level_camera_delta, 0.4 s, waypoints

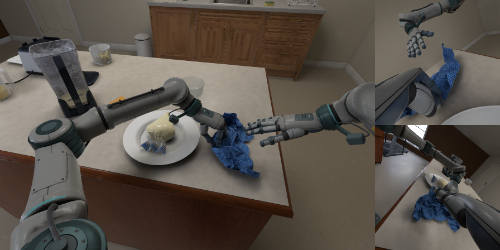R 254 424 358, -16 98 -8, -89 -11 44, 32, tips 65 97 78, 26 139 93, 4 149 98, -17 142 92, -39 121 81. L 97 497 450, 18 97 -14, -95 21 24, 0, tips 16 -43 120, 21 -57 122, 4 -57 123, -13 -52 120, -28 -54 107. Camera 1421, 0 68 74, 100 0 0

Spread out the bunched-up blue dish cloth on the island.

R500501501500500500562t454367529i495492505m500486505r504493505l506503497 L500506500499500501504t499504502i500500500m500500500r500500500l500500500
